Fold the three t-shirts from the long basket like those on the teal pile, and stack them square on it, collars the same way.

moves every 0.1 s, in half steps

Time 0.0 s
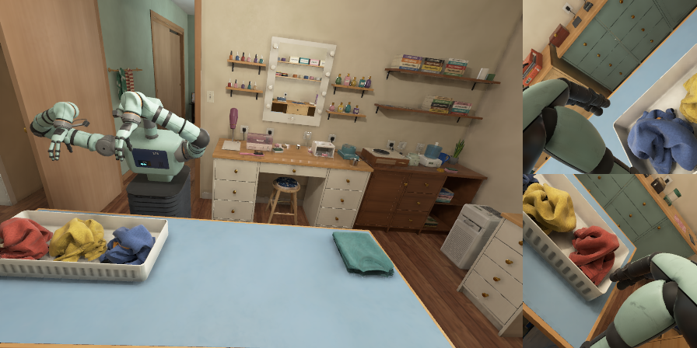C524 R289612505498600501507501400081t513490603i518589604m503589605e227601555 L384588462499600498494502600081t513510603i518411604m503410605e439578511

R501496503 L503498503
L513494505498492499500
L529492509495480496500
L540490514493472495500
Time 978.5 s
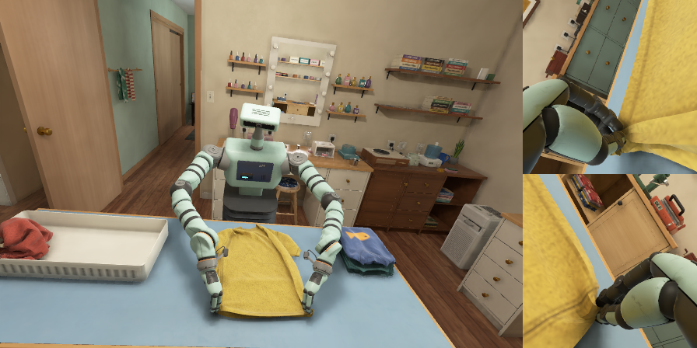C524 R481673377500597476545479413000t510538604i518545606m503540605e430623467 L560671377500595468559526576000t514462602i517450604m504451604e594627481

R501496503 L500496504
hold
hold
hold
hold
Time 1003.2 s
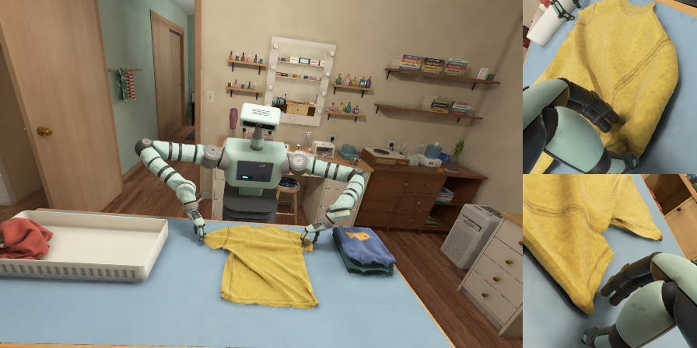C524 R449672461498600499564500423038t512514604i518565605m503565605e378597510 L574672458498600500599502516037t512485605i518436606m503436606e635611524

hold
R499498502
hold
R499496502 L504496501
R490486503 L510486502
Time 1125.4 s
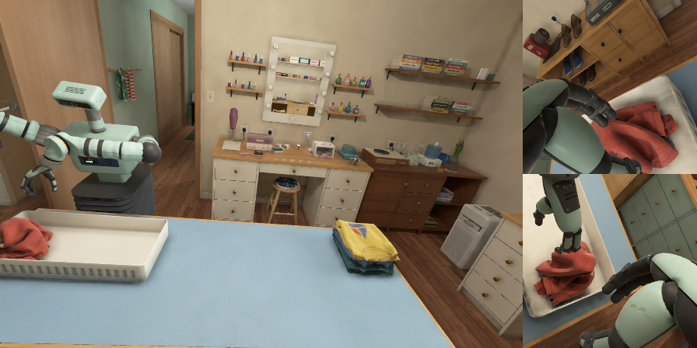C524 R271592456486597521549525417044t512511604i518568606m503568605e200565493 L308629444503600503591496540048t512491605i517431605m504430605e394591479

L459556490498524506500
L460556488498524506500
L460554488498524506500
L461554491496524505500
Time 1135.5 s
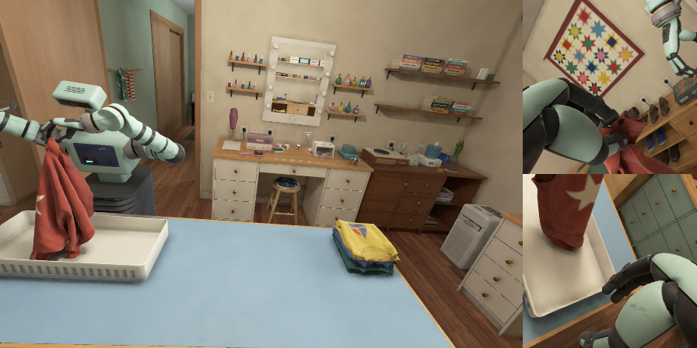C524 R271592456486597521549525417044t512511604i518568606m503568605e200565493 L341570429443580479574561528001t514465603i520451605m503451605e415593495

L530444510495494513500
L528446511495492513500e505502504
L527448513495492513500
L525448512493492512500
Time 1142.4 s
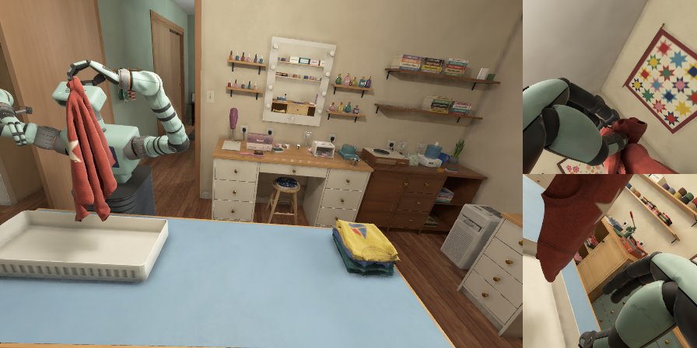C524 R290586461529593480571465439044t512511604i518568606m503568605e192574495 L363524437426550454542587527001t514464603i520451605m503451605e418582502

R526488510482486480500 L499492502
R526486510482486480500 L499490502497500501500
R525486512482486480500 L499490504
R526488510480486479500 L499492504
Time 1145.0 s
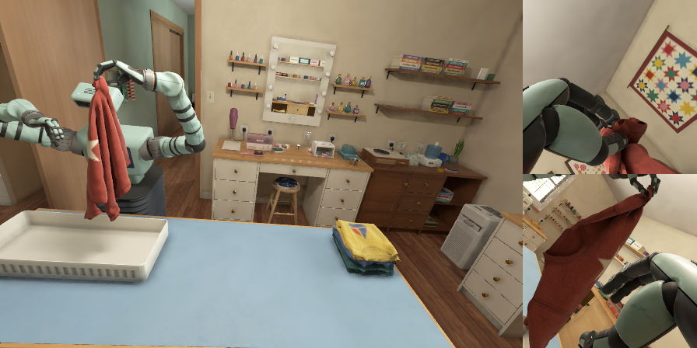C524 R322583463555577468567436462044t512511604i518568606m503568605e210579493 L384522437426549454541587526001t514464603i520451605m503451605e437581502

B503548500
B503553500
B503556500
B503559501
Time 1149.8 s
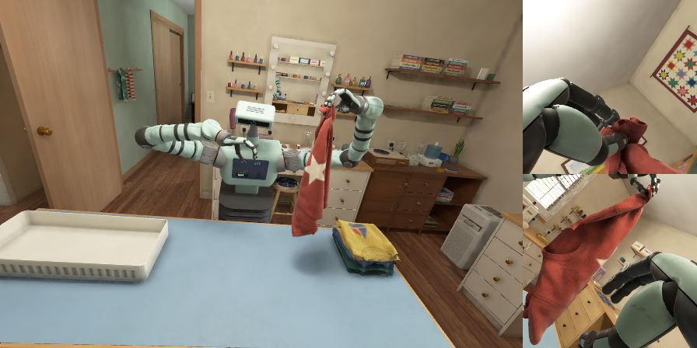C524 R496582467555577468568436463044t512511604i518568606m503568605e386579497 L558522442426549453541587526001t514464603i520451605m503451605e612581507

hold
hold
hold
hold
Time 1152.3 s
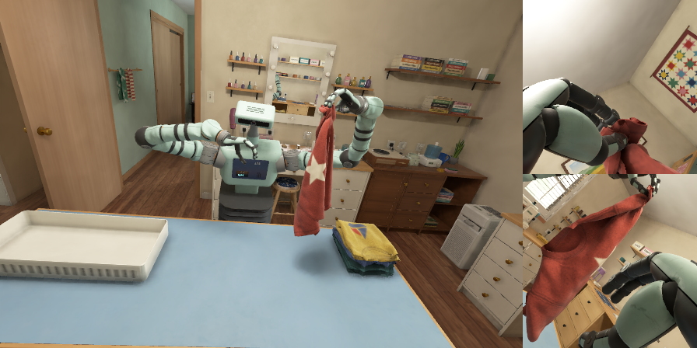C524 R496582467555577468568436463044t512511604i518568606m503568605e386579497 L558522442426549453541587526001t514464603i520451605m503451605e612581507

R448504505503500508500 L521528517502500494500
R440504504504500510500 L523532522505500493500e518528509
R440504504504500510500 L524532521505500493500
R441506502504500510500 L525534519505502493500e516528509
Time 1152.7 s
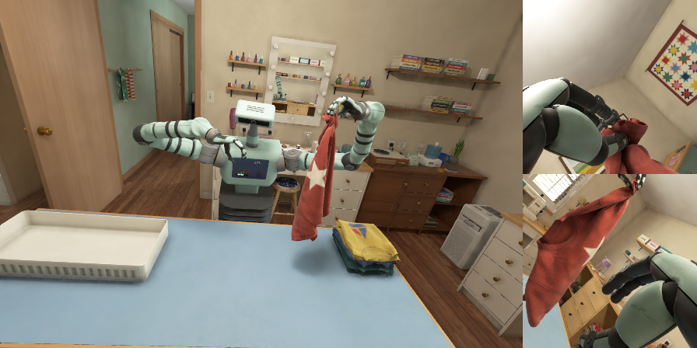C524 R483584468550581470571442461044t512511604i518568606m503568605e378580508 L564529445428553454544585528001t514464603i520451605m503451605e617586510

R442508500506500511500 L526536517505502493500
R441506502507500509500 L526536517505500493500e514528512
R440506504505500509500 L525536519505500493500
R440504504504500510500 L525534519505502493500e510530506
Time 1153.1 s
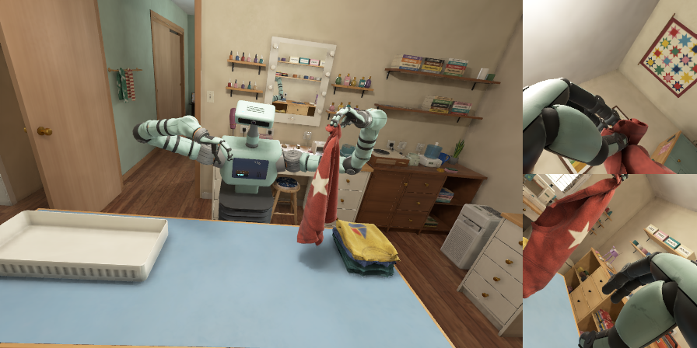C524 R470586468544586474575449458044t512511604i518568606m503568605e373581520 L570539449431558456548582531001t514464603i520451605m503451605e621593514

R440504504504500510500e489500543 L520532519503502493500e506532500
R442510500504500510500 L505534509503502493500e501532492
R444510501504502510500 L488530502504502495500
R444516499505502509500 L479534498504502495500
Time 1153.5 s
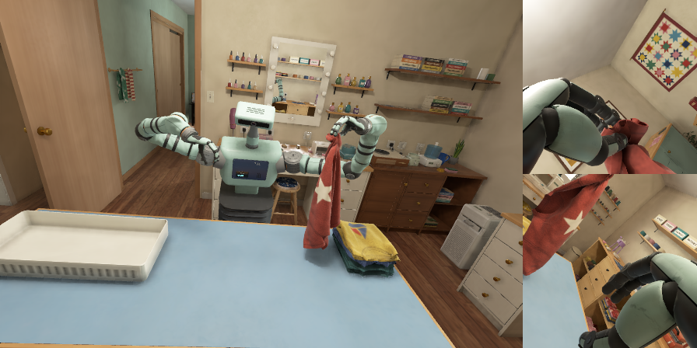C524 R457589469537590477579456457044t512511604i518568606m503568605e370582530 L571547450433562459552579533001t514464603i520451605m503451605e622599514

R445514497505502509500 L479530498503502493500
R446514500505502509500 L479532498505502493500
R446512500505502509500 L481532499504504495500
R444512499505504509500 L481532499502504494500
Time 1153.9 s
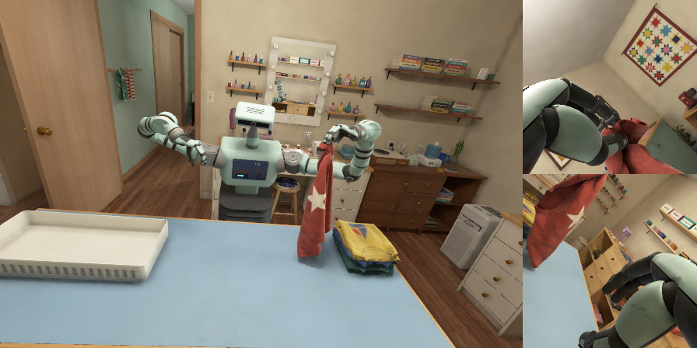C524 R444592468532592480580462454044t512511604i518568606m503568605e370582538 L567555450435566462556575534001t514464603i520451605m503451605e623602514

R446514500505504509500 L480532496503502493500
R456512502503502508500 L470536494505502493500
R465510501502502505500 L460540492505504493500
R470510499502504505500 L459542490503504493500
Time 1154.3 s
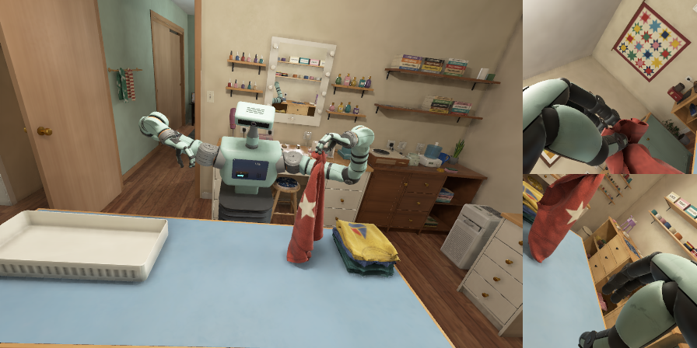C524 R434595468527594481581467451044t512511604i518568606m503568605e370582544 L560564448438570465561571535001t514465603i520451605m503451605e622606513

R472510500502504505500 L459542490503502493500
R472508500502502505500 L458542492504502495500
R470506499503502503500 L459542494504504495500
R470506499503504503500 L460542492503504493500
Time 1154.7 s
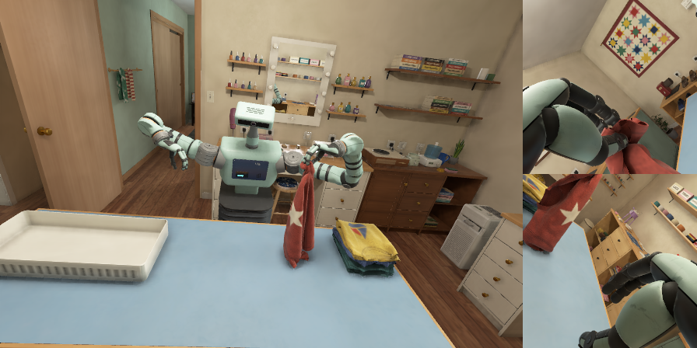C524 R427598467524596483581471449044t512511604i518568606m503568605e369583546 L551574445440574469565567536001t514465603i520451605m503451605e621609510

R471508501502504505500 L458542492503502493500
R471508501502504505500 L458542492503502493500
R472508500502504505500 L460542492503504493500
R470508499502502505500 L460542492502504494500
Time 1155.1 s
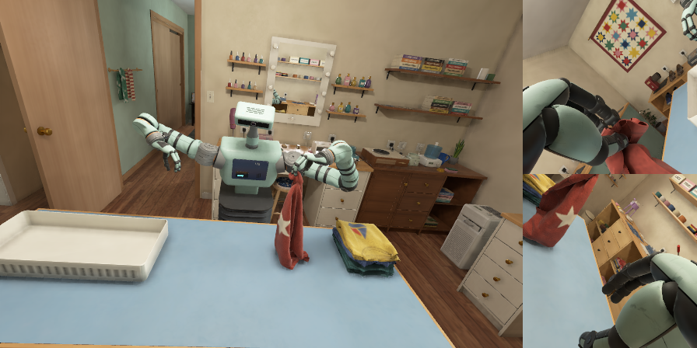C524 R421600467520597484580474446044t512511604i518568606m503568605e369583548 L541585443444578472569563536001t514465603i520451605m503451605e618612506

R472508500503502503500 L459542490504502495500
R485502500 L459542490505502493500
R495498502 L458540492503504493500
L459540490503504493500m501508497
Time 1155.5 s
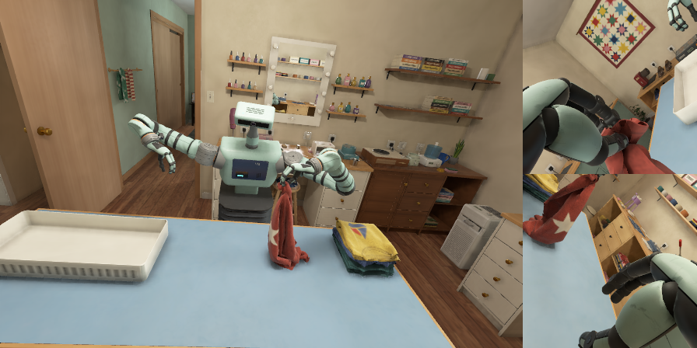C524 R416601466519597485580476445044t512511604i518568606m503568605e369584548 L531595440447582476573558536001t514465603i520451605m503451605e614615501

L460540488502502494500
L459540490502502494500
L459540490503502493500
L459540490503502493500
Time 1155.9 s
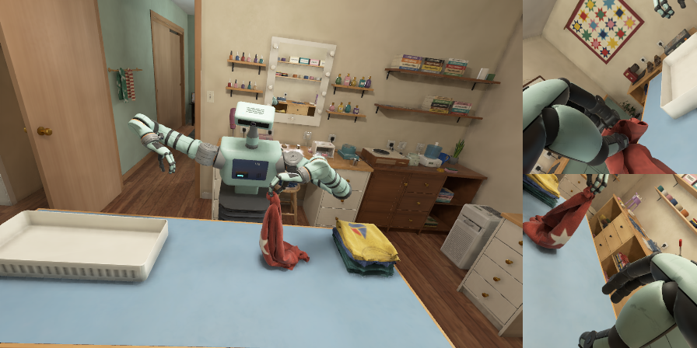C524 R416601466519597485580476445044t512511604i518568606m503568605e369584548 L522605437451585479577553536001t514465603i520452605m504451605e608618496

L459540490503502493500m500508496
L459540490502502494500e463522479
L459540490502502494500
L461540491503502493500
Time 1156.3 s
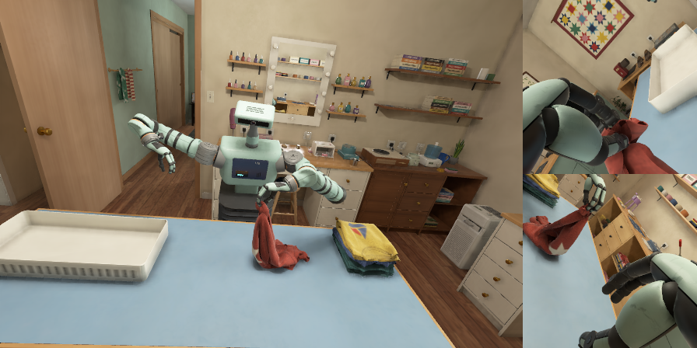C524 R416601466519597485580476445044t512511604i518568606m503568605e369583548 L512615435455588482580548536001t514465603i520452605m503452605e601622491

L461542489503502493500
L460542488500502494500
L460542488500502494500
L461540489503502493500
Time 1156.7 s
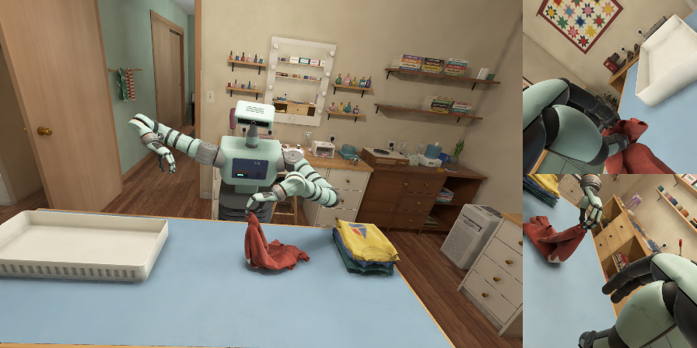C524 R416601466519597485580476445044t512511604i518568606m503568605e369583548 L503626431460590484583543535001t514465603i520452605m503452605e593625487

R503496503 L461538491503504493500
L460540492502504494500
L459540490500502494500
L459538490501502492500
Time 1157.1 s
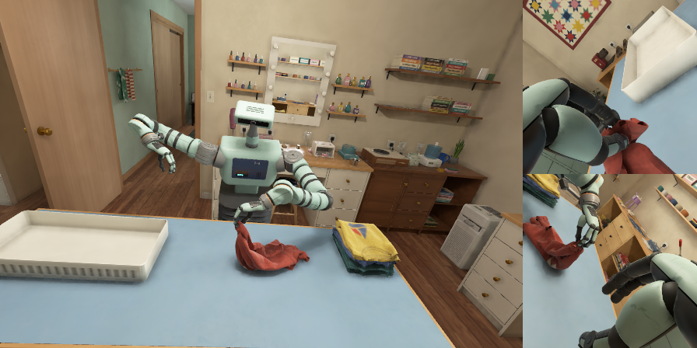C524 R416601466519597485580476445044t512511604i518568606m503568605e369583548 L493636429465593488587537533001t514465603i520452605m503452605e584628483

L461540491503502493500
L461540491502502494500
L459538490500502494500
L460538492500502494500
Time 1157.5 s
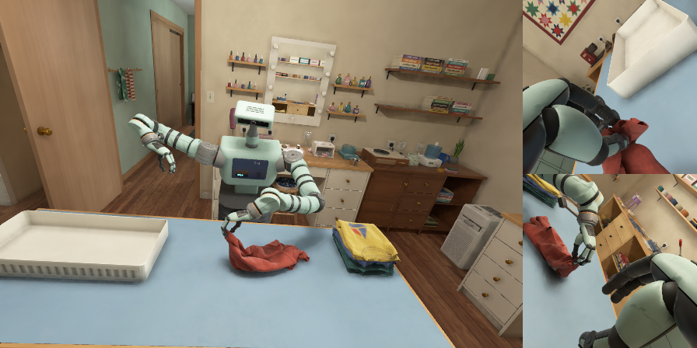C524 R416601466519597485580476445044t512511604i518568606m503568605e369583548 L484646426470595490589532532001t514465603i520452605m503452605e575630481

L460540492500502494500
L461540491503502493500
L461540491503504493500
L464538494500504494500
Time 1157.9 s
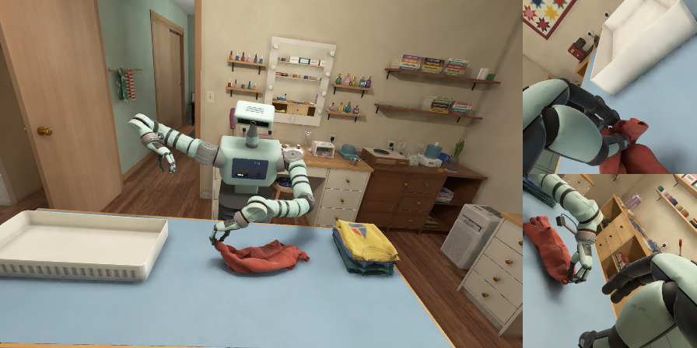C524 R416601466519597485580476445044t512511604i518568606m503568605e369583548 L475656424475597494592526531001t514466603i520452605m503452605e563632479

L467534495500502496500
L470534494500502496500
L470534494500502494500
L469534496500502494500
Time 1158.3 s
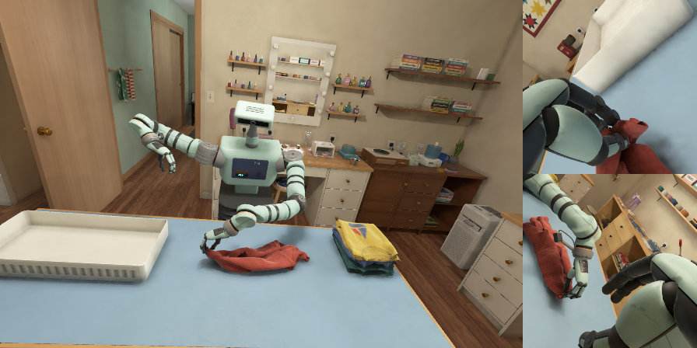C524 R417601466519597485580476445044t512511604i518568606m503568605e369583548 L467664422479598495593521529001t514466603i520452605m503452605e553633479

L471532497501502496500
L484516498
L496502500498500499500
hold
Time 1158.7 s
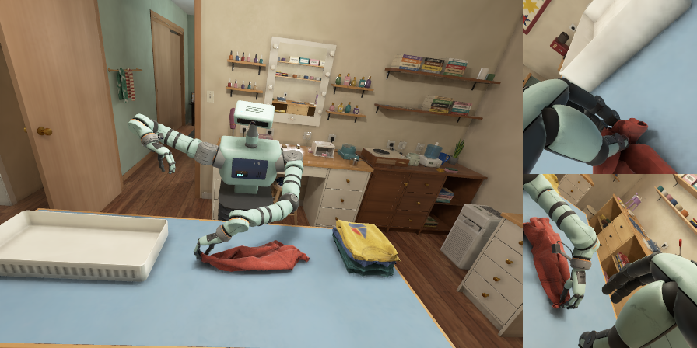C524 R416601466519597485580476445044t512511604i518568606m503568605e369583548 L463670421481598496594519528001t514466603i520452605m503452605e547633480

hold
hold
hold
L503496503
R506496502 L506494502
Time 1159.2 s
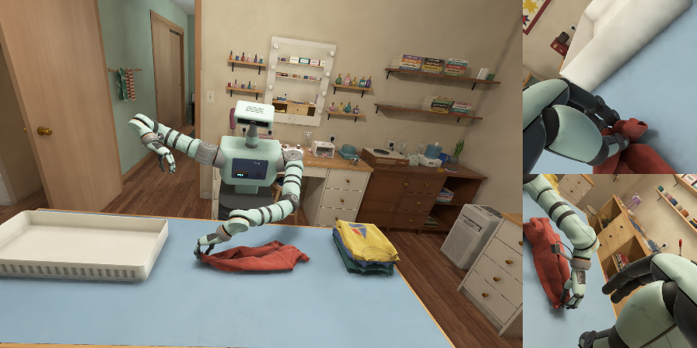C524 R417601466519597485580476445044t512511604i518568606m503568605e369583548 L463669421481598495594519528001t514466603i520452605m503452605e547633480

hold
hold
L503496503
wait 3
Lt501481491i497514494m501507497
L501498503t500489495i498509496m501504498
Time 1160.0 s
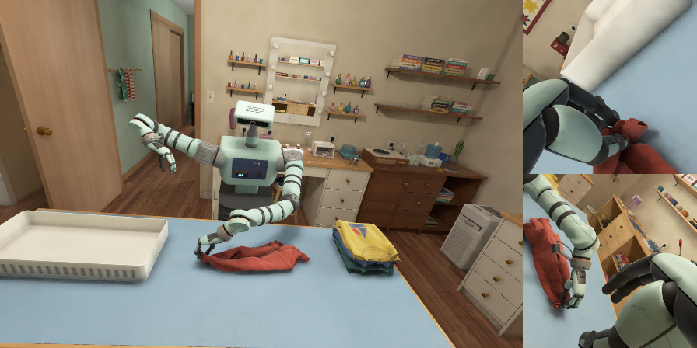C524 R417601466519597485580476445044t512511604i518568606m503568605e369583548 L463669421481598495594519528001t514466603i519452605m503452605e548633480

Lt499501500i499501499m500499500
Lt499506501i500497500m500497500
Lt499507501
Lt499506501m500498500
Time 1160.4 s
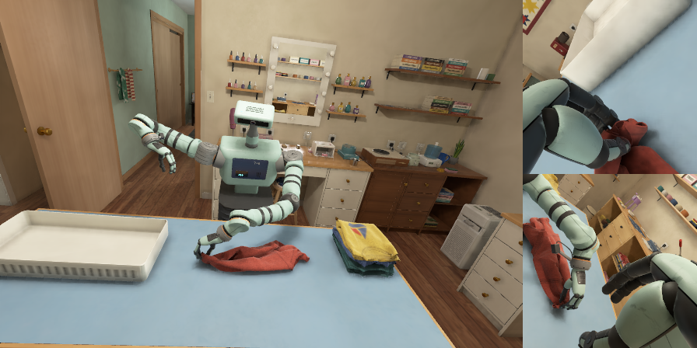C524 R417601466519597485580476445044t512511604i518568606m503568605e369583548 L463669421481598496594519528008t513470604i518450605m503450605e547633480

Lt499506501i500495501m500495501
Lt500505500i500495500m500494500
L503498503t500504500m500496500
hold
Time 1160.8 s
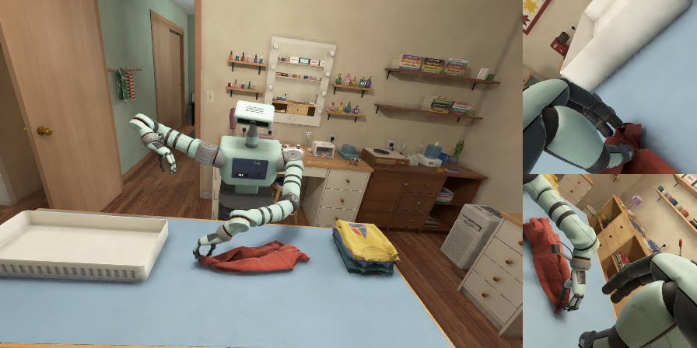C524 R417601466519597485580476445044t512511604i518568606m503568605e369583548 L463670421481598495594519528019t513477604i518445605m503444605e547633480

hold
hold
Lt500504500i500495500m500496500
Lt500505500i500494500m500494500
hold
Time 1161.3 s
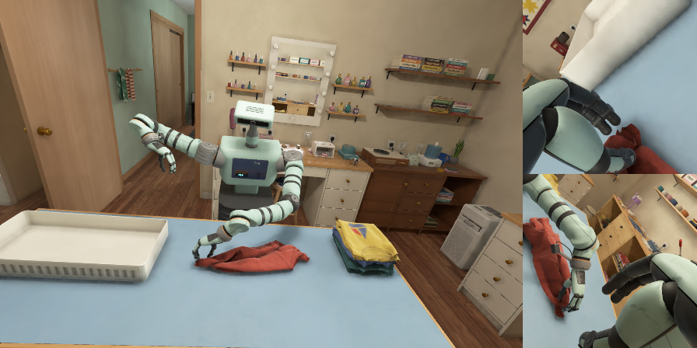C524 R417601466519597485580476445044t512511604i518568606m503568605e369583548 L463670421481598496594519528029t512481604i518440605m503440605e547633480

Lt500503500
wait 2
Lt500504500i500496500m500496500
L501498503t500505500i500495500m500495500
hold
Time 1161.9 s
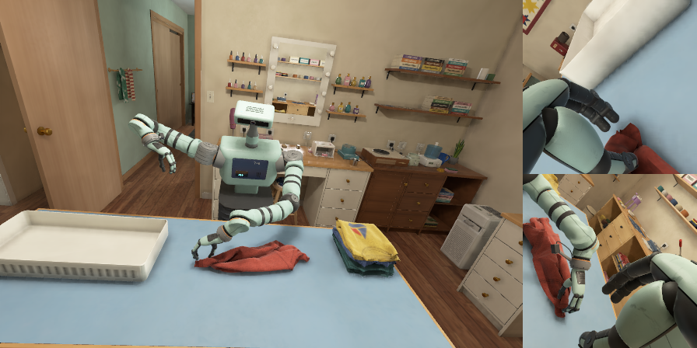C524 R417601466519597485580476445044t512511604i518568606m503568605e369583548 L463670421481598496594519528037t512485604i518435605m503435605e547633480

hold
hold
hold
L503488503e500488496
L505470504501498498500
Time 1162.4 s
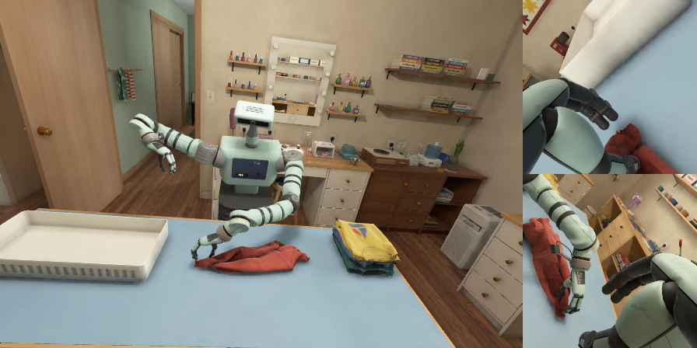C524 R417601466519597485580476445044t512511604i518568606m503568605e369583548 L463669421481598495594519528041t512487604i518434605m503433605e548632480

L504454506501498496500
L505448509501498496500
L505448509501496498500
L503450508501496498500
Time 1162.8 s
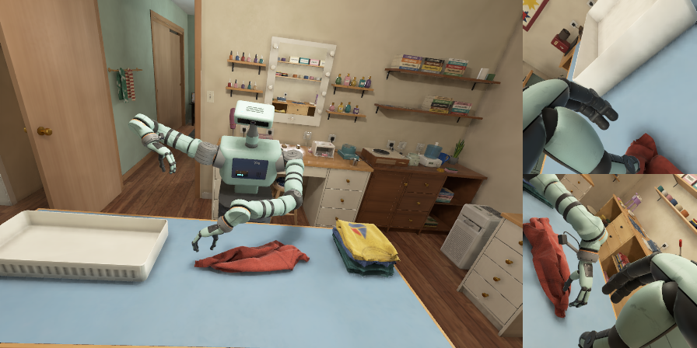C524 R417601466519597485580476445044t512511604i518568606m503568605e369583548 L464659422484599496594517530041t512487604i518434605m503433605e550626478

L504458506
L503476503501500498500
L503492503
hold
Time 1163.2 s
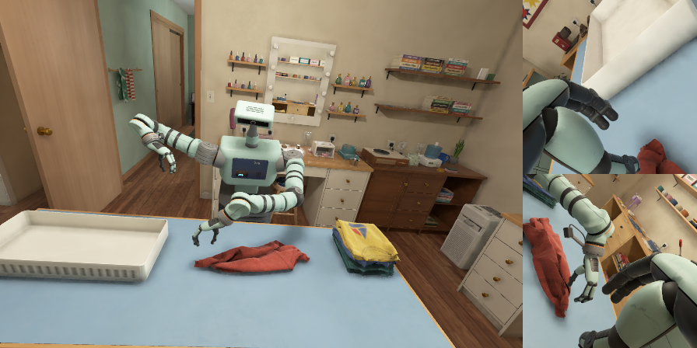C524 R417601466519597485580476445044t512511604i518568606m503568605e369583548 L465654423485599496594515531041t512487604i518434605m503433605e550623477

L501496503
R510498502499502502500 L513490505500496500500
R527502502501504503500 L540474514501490498500
R543504500503504503500t500501500 L561462520501486496500
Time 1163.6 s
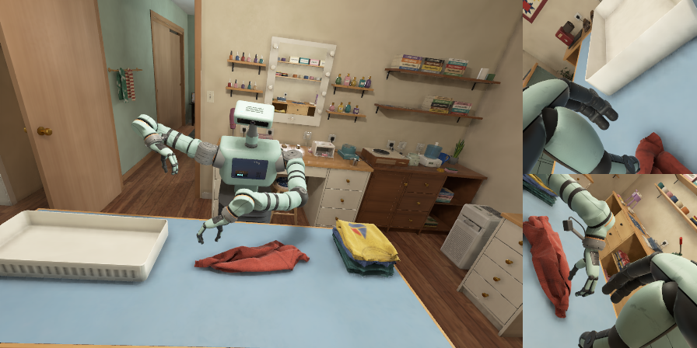C524 R420602466517597486579478443044t512511604i518568606m503568605e369583547 L470650424486599496592514536041t512487604i518434605m503433605e555622477

R550506499502504505500 L569456521504484495500
R550506499502506505500 L571456522504484495500
R546504499503506503500 L569458521502484494500
R546504499503504503500i500499500m500499500 L569458521504484495500
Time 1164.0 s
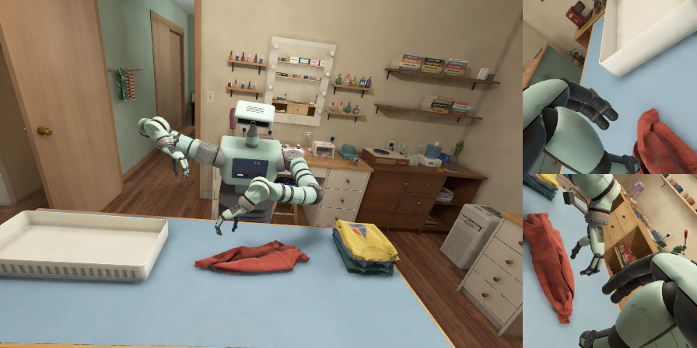C524 R431604465513598488577482439044t512512604i518568606m503568605e369582541 L486642429490599496587511548041t512487604i518434605m503433605e570617477

R548506500503504503500 L568456523504486495500
R548504500503506503500 L568456523505486493500
R548504500502506505500 L571456522505484493500
R551506501503506503500 L573460523504484495500
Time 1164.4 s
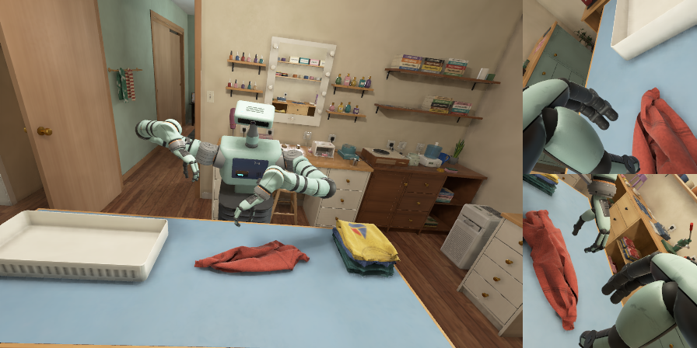C524 R441606465509599490575486436043t512512604i518567606m503567605e370582532 L502633433494600497581506558042t512487604i518434605m503433605e584610480

R558508500505506504500 L576466526504484495500
R565510500504506506500 L579472530507482494500
R565510498504506506500 L579474530507482494500
R565508498505508504500e529494428 L580474532507482494500
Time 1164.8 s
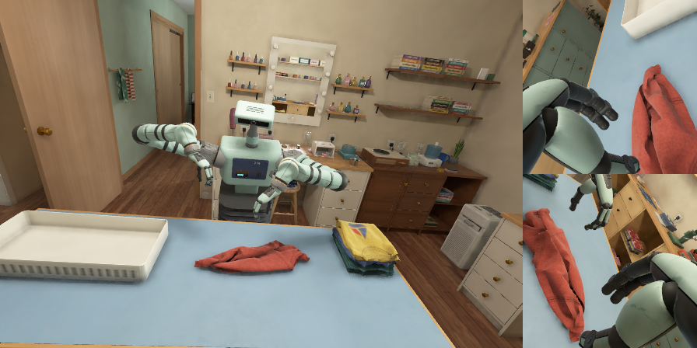C524 R455609464505600494572492431043t512512604i518567606m503567605e373582517 L519627440498600500573501569042t512487604i518434605m503433605e597603487

R565508500505508504500 L580474532507482494500
R565510500503506503500 L580474532507482494500
R565510498503506503500 L580472530507482494500
R564510498505508504500 L579474530507482494500
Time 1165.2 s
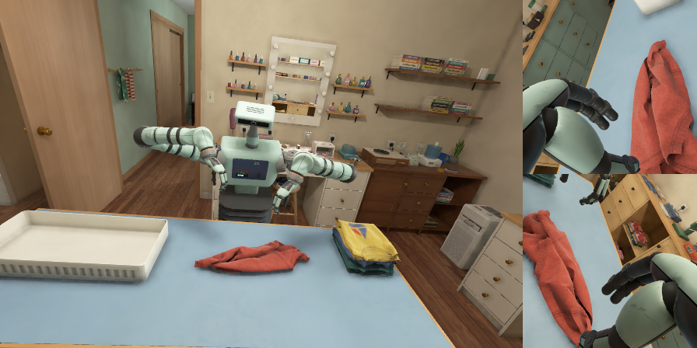C524 R470611463501600497568497427043t512512604i518567606m503567605e382580502 L538622447502600504562495578042t512487604i518434605m503433605e609596498

R564510498505508504500 L579474530507482494500
R565510500504506506500 L578476531507482494500
R566510501504506506500 L574482530509484495500
R566508501505506504500 L570488528508484497500
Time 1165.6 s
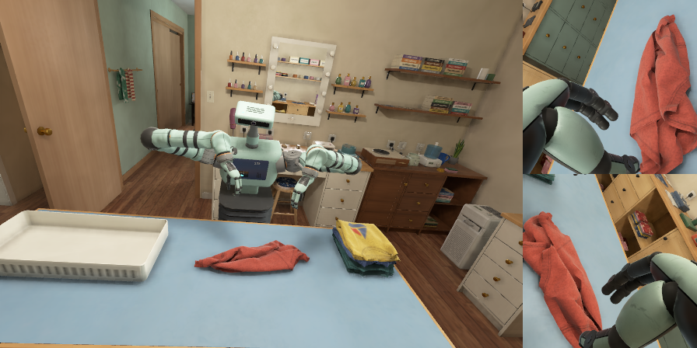C524 R484614463496600501564504424043t512512604i518567606m503567605e396577488 L555619454504599510551489585042t512487604i518434605m503433605e619591510

R567508499507506505500 L570492528506484496500
R567508499507508505500 L569492528506484496500
R566508501507508505500 L568490530508486497500
R565508500505506504500 L569490532508486497500
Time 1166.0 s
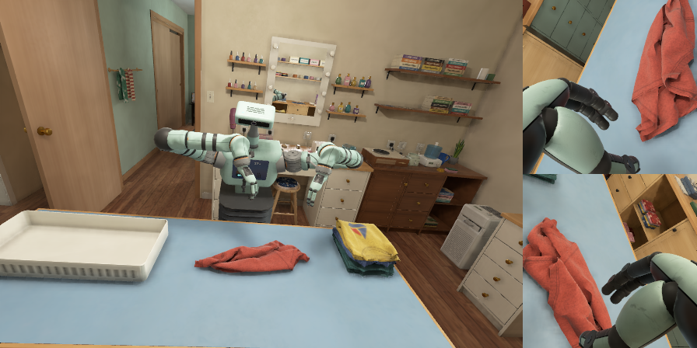C524 R500616462492599508560511421043t512512604i518567606m503567605e413573480 L571617460505599515540484590042t512487604i518434605m503433605e625588524

R565508500506506502500 L570490530506484496500
R554508500506506502500 L555490524506486496500
R527502502 L526494515
hold
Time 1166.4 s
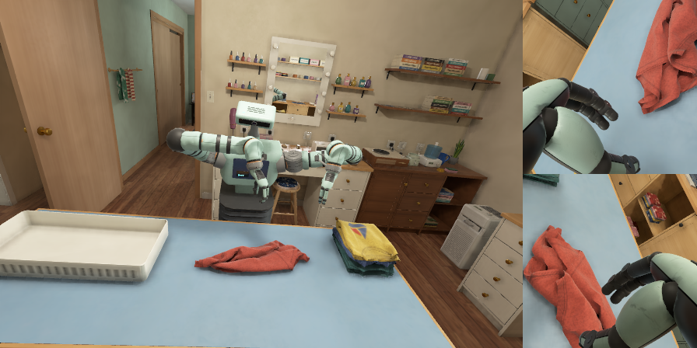C524 R510618462490599511557515419043t512512604i518567606m503567605e425572476 L581616465505598519533481592042t512487604i518434605m503433605e627586534

hold
hold
L499496502
hold
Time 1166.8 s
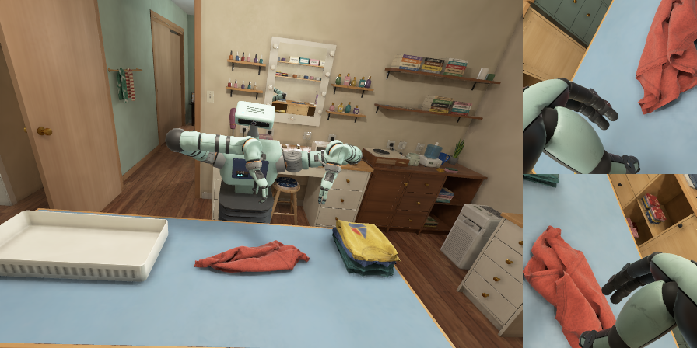C524 R509618462491599511557515419043t512512604i518567606m503567605e425572476 L581616465505598519533481592042t512487604i518434605m503433605e627586534

R497496501
hold
hold
hold
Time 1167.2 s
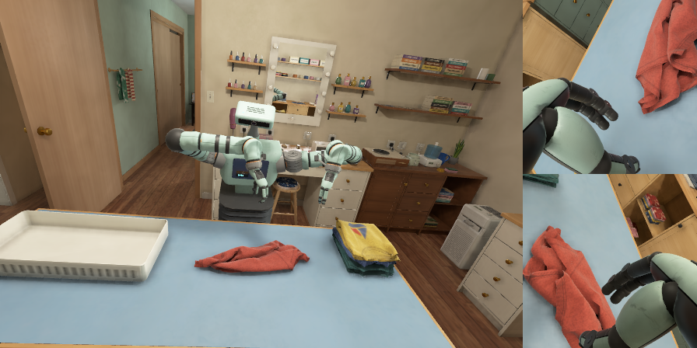C524 R509618462491599511557515419043t512512604i518567606m503567605e425572476 L581616465505598519533481592042t512487604i518434605m503433605e627586534

hold
R482494508496496499500 L493522491496494500500
R467492513493490495500 L488546476493490501500
R461492512494488493500 L485552472493490501500
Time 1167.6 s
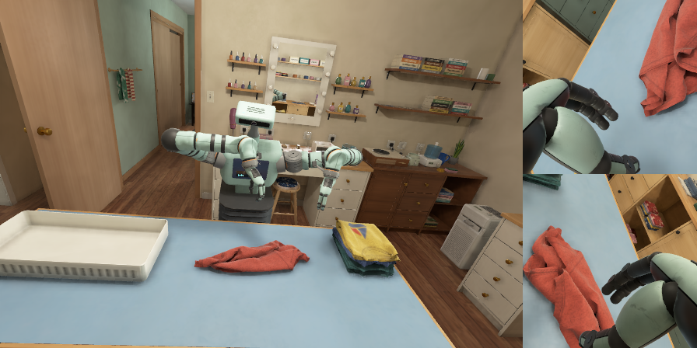C524 R505617464493599507561510422043t512512604i518567606m503567605e420573477 L580623461504599516529484594042t512487604i518433605m503433605e627588533

R461490510494490493500 L486550471491490501500
R462490513493490495500 L488552471491490501500
R464488514493490495500 L489552474491490501500
R464488514493490495500 L487552473491490501500
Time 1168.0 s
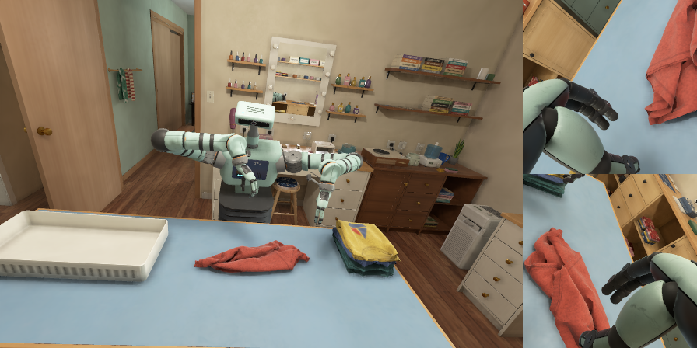C524 R497615466497600501567503426043t512512604i518567606m503567605e409575480 L577636454502599510521489597042t512487604i518433605m503433605e627592528

R464488514493490495500 L487552473493490501500
R465490512496490494500 L488552471493488501500
R463490511496488494500 L487552469490488503500
R462490513493488495500 L486552471490490503500
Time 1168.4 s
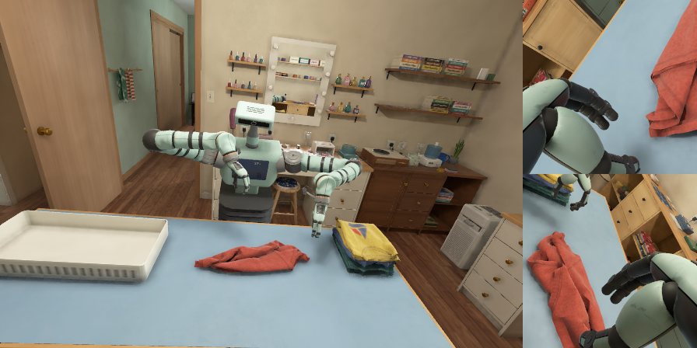C524 R489614468502600497573497432043t512512604i518567606m503567605e399578485 L575648447499600505513495599042t512487604i518433605m503433605e626599522

R467490513493490495500 L487554473491490501500
R479494509 L490558477492490499500
L493562480494490500500
L494564483496490500500
